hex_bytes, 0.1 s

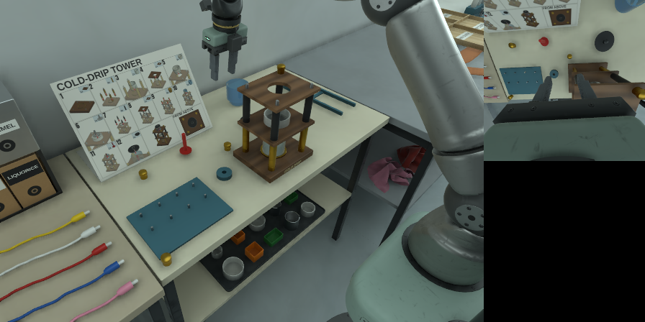R -48 400 814, -9 99 7, 72 2 69, 50. Base. Camera 690, 0 66 75, 100 -1 0

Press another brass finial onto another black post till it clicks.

83F71A8C080E82C7AA8BD800800800
